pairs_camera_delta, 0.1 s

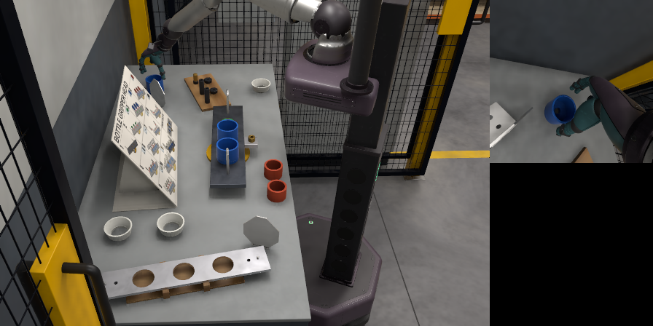R -367 -360 1938, 0 78 63, -85 -33 40, 87, tips 15 -4 125, 24 98 126, 7 98 125, -10 40 66, -21 39 60. Base. Camera 1033, 0 -77 -63

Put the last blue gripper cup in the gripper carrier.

position x=+1 y=+5 z=+7 grip=+1 thumb thumb_x=+0 thumb_y=-1 thumb_z=+0 index index_x=+1 index_y=+1 index_z=+0 ring ring_x=+0 ring_y=+0 ring_z=+0 little little_x=+0 little_y=+0 little_z=+0
